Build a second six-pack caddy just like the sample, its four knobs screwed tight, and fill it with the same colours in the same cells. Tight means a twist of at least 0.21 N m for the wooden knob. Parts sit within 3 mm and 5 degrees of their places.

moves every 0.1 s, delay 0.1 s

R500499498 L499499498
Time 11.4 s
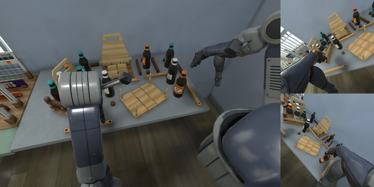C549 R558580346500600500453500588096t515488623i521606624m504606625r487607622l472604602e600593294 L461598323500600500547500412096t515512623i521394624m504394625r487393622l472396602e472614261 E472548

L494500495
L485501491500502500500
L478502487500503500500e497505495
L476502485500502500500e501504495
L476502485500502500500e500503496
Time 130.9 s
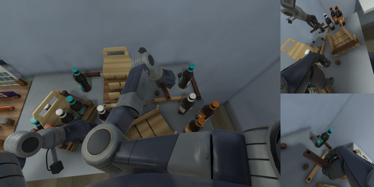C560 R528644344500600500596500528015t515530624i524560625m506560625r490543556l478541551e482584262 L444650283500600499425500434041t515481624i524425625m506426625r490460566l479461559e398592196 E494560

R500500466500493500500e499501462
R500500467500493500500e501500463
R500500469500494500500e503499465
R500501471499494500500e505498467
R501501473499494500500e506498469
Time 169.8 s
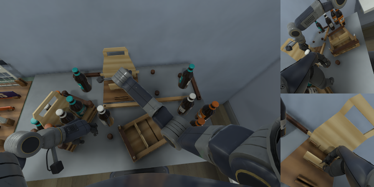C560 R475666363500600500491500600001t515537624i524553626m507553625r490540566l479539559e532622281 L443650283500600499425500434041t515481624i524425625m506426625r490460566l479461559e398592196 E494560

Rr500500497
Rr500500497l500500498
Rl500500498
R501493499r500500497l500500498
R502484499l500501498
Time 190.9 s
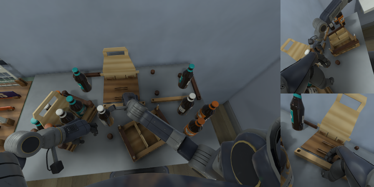C560 R477678335474596505493493599029t515525624i524569626m506569626r490540566l479539560e555630258 L443650284500600499425500434041t515481624i524425625m506426625r490460566l479461559e398592196 E494560

Rt500504500i500494500m500494500
Rt500504500i500494500m500495500
Rt500504500i500494500m500494500
Rt500504500i500494500m500494500
Rt500499500i500499500m500497500
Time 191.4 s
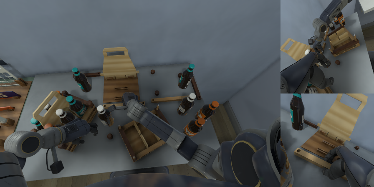C560 R477678335474596505493493599018t515529625i524562626m507562626r490540566l479539560e555630258 L443650284500600499425500434041t515481624i524425625m506426625r490460566l479461559e398592196 E494560

Rt500506499i499497499m500498499
Rt501512497i499495498m499497498r500501498l500500498
Rt501517495i499493497m499495496r500500497
Rt501515495l501500497
Rt502516495i499491497m500492497r500500497
Rt502515496r500500497l501501498
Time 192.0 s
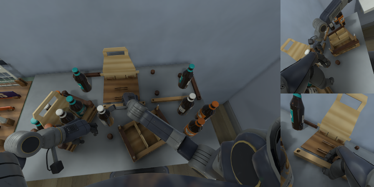C560 R477678335474596505493493599015t515531624i524561625m506561625r490540563l479539557e555630258 L443650284500600499425500434041t515481624i524425625m506426625r490460566l479461559e398592196 E494560

Rl500500498
Rr500500497l500500498
hold
R501497499i498492498r500501497l500501498
R500490499
R501484499
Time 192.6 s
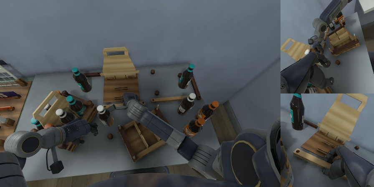C560 R477678335474596505493493599015t515530624i524560625m507560625r490540559l479540554e555630257 L443650284500600499425500434041t515481624i524425625m506426625r490460566l479461559e398592196 E494560

R502481500r500501498l500501498
R503481500
R504481500
R506481499r500502499
R509481498
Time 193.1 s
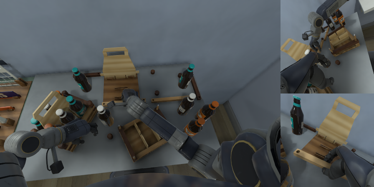C560 R478668335473596505493493599015t515530625i524560626m507560625r490542556l478542551e555630257 L443650284500600499425500434041t515481624i524425625m506426625r490460566l479461559e398592196 E494560

R511481498
R513481498
R516480498
R517480498
R518479498
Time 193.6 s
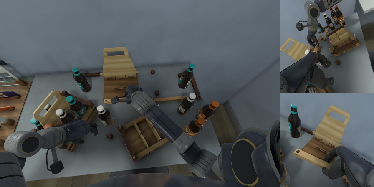C560 R484658335473596505493493599015t515530625i524560626m507560625r490543556l478542551e555630252 L443650284500600499425500434041t515481624i524425625m506426625r490460566l479461559e398592196 E494560

R519479498
R519480497
R517482495
R516485493500497499500
R514490489500493499500
